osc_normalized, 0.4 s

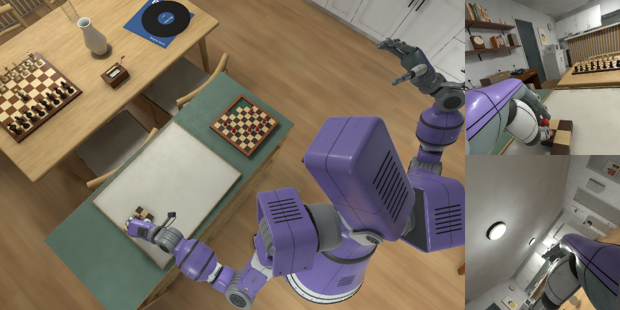R 414 -200 546, 0 99 16, 97 -4 24, 96, tips 15 -12 123, 21 106 124, 4 106 125, -13 107 122. L 192 663 48, 43 26 -86, -16 -92 -36, 8, tips 15 -35 124, 24 -60 126, 6 -57 125, -10 -38 60. Base. Camera 5 338 1134, 34 -8 -94, -18 -98 2

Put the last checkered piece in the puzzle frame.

[0.000, 0.000, 0.000, 0.000, 0.000, 0.000, -1.00, 0.000, 0.000, 0.000, 0.000, 0.000, 0.000, 0.000, 0.000, 0.000, 0.000, 0.000, 0.000, 0.000, 0.000, 0.093, 0.000, 0.000, 0.000, 1.00, 0.000, 0.000, 0.000, 0.000, 0.000, 0.000, 0.000, 0.000, 0.000, 0.000, 0.000, 0.000, 0.000, 0.000, 0.000]
